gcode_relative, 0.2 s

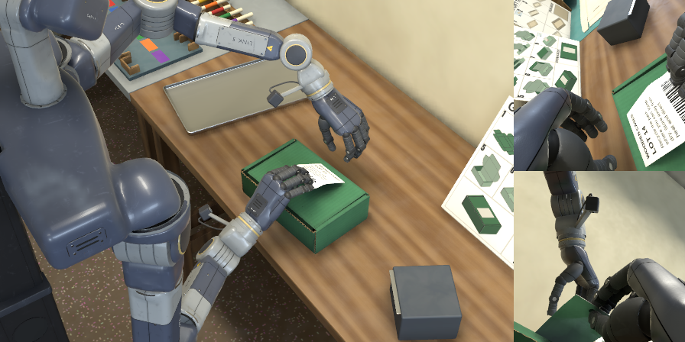R 483 -29 120, 97 9 -20, 20 2 98, 0, tips 15 44 122, 21 54 125, 5 55 124, -13 53 121, -27 54 109. L 602 -11 118, 11 -2 -99, -22 97 -4, 29, tips 15 -25 124, 21 -69 125, 4 -69 125, -12 -70 121, -27 -72 109. Base. Camera -173 -942 1259, 37 61 -70, 84 -54 -3

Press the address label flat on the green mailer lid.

T1 G91 G1 X-2.0 Y-0.2 Z-3.0 A-0.4 B1.9 C0.0 S0.0
T1 M100 (little) 0.1 -1.3 0.0
T2 G91 G1 X0.0 Y0.0 Z0.0 A0.0 B0.0 C0.0 S29.8
